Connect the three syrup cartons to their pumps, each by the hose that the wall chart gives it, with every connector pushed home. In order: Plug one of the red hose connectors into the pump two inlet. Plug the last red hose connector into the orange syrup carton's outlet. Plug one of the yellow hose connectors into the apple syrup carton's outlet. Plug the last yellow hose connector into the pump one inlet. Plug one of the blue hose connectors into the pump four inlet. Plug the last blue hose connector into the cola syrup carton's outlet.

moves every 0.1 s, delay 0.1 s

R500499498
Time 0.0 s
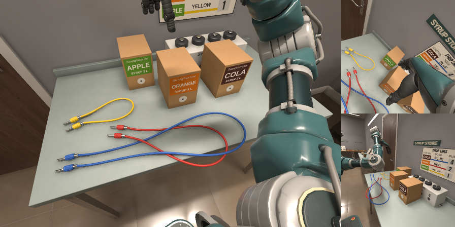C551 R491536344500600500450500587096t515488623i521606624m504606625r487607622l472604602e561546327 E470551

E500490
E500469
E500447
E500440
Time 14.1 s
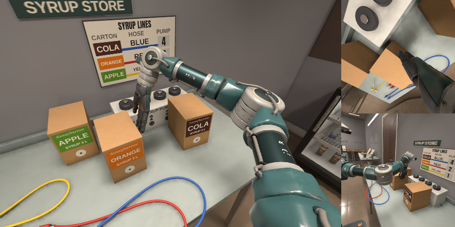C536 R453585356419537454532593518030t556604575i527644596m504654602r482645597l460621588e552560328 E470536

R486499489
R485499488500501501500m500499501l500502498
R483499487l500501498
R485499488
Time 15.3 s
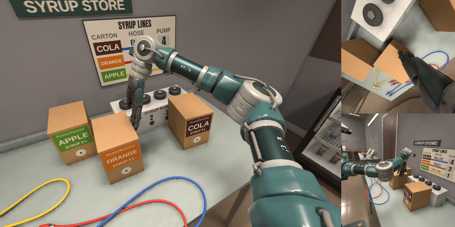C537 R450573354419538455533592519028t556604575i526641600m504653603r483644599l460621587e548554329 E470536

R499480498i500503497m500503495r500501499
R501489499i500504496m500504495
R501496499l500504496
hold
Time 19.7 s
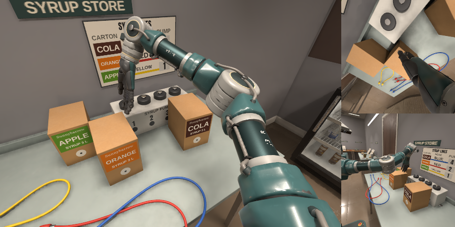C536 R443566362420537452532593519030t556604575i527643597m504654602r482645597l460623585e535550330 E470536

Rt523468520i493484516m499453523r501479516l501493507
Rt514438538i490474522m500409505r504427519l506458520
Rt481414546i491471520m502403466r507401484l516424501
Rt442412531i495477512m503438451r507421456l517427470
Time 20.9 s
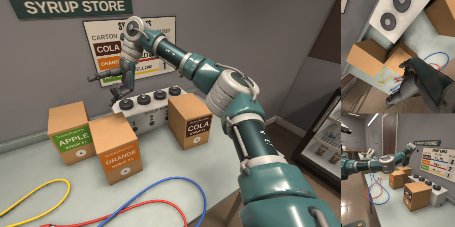C536 R442567361422539451533592521061t515494624i515597626m506543574r490540566l478539560e534550330 E470536

R486511470507490492500t500512491i500490492
R485512466508488490500t501513483i501488484
R484512464509487490500t501510486i501489483e484491498
R484513463509487490500t501511490i502491489
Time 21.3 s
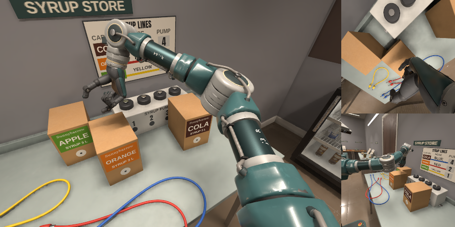C536 R437572348435553445539585535034t516512613i515581615m506543574r490540566l478539560e529548329 E470536

R484513462510487491500t500510496i501490496
R484513462511488492500t500506498i501494498m500500499r500500499l500500499
R484513462511488492500t500501500i500499500m500501500r500501500l501500500
R484513462511487493500t500501500i500498500m500500501r500500501
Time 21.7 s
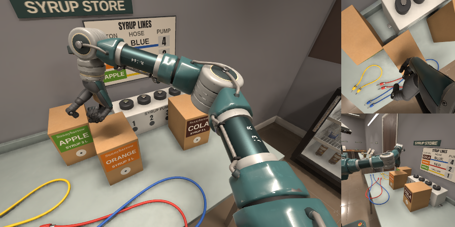C536 R431578333453568444541573555020t516522606i517571607m506543574r490540566l478539559e521545328 E470536

R483514462511487493500i500498501m500500501r500500501
R483515462512488494500t500502500
R483515462512488495500t501507498i501493498m500500498r500500498l500500499
R483514462512487495500t502514495i503487494m500500497r500500497l500500497
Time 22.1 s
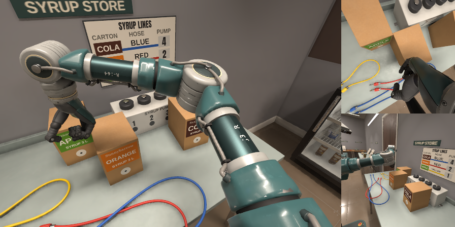C536 R425585318470581450536558573018t516523606i517569608m506544575r490540566l479539560e511543326 E470536

R483514463513487496500t501500500i500501500m500500499r499500500l500501500
R483514462513487497500t500495502m500500501r500500501l500500501
R483515462513487497500
R484517462513488498500
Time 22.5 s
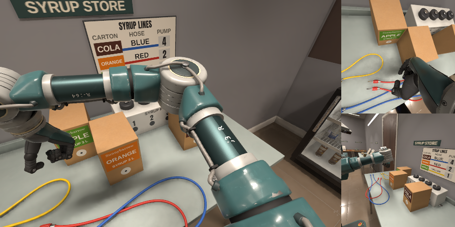C536 R419592303484591462523541588014t517526606i517568607m506544573r490540566l479539559e499540321 E470536

R485519463513488499500
R487521465513487499500
R488525467513487500500
R490533471513487500500e473523488
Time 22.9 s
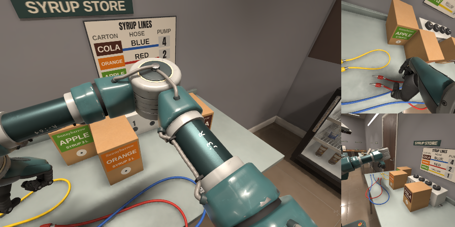C536 R413600289491597478506523597017t517524606i517569607m506544574r490540566l479539560e486540314 E470536

R492541476512488501500e476543493
R495545484510489502500e485554498
R498545491509491502500e492556500
R500539495507493502500
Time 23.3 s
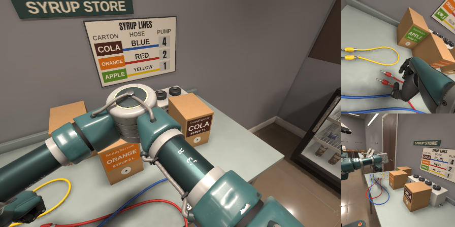C536 R410617282493599493489507599017t517524606i517569607m506544574r490540566l479539560e479559312 E470536

R500530497505496501500e501540499
R500518498503498501500e503531500
R501508499e502515500
Re501501501
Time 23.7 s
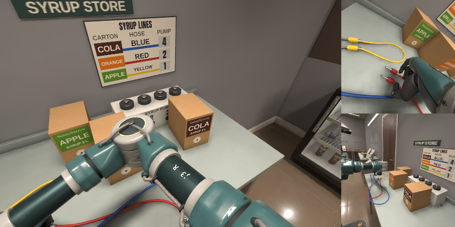C536 R410629281491600498484500599017t517524606i517569607m506544574r490540566l479539560e479571311 E470536

hold
hold
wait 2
R501500500
hold
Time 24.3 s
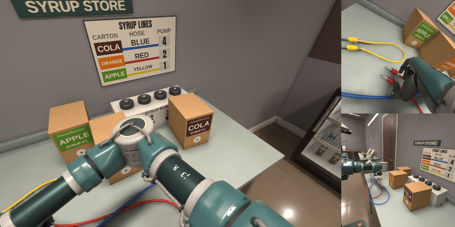C536 R410628281491600498484500599017t517524606i517569607m506544574r490540566l479539560e479571312 E470536

hold
R500500499
hold
R500501497t499497500i499504500
R502503491500499500500t498491501i498509501
R503506485500498500500t497486509i498514509e498516495
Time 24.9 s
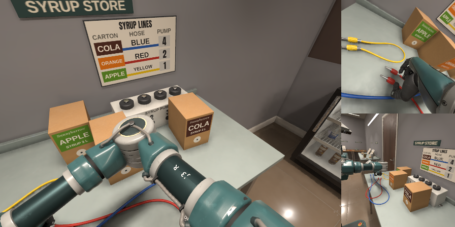C536 R410629281491600498484500599020t517523606i517571607m506544574r490540566l479539560e479571311 E470536

R503509485500498500500t499485514i499516517e499524494
R502513488t499487516i500509515
R501515493500499500500t503493510
R500514498t502497504i500502502
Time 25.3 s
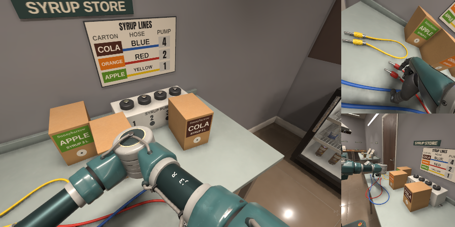C536 R411634275491600498481500598046t515505622i515588624m506544574r490540566l479539560e478579309 E470536

R498510507t501499501e506514501
R497507515t500499500e509515503
R497503519t499499500e510510505
R497501518t498502500e507502505
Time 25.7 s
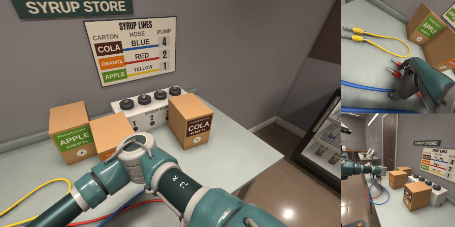C536 R410638279491600497481501598051t517500624i515590625m506544574r490540566l479539560e481584310 E470536

R498501511501500500500t497504500
Rt497505500
Rt498505500
Rt498505500
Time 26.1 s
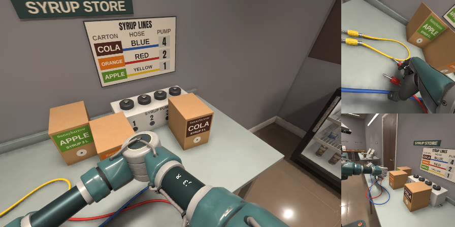C536 R409638283491600498481501598051t515501624i515590625m506544574r490540566l479539560e482583311 E470536

Rt500504499i500496495
R501501499t500507494i500491487
R501501497t501512485i501488483
R501500496t501510484i501490487
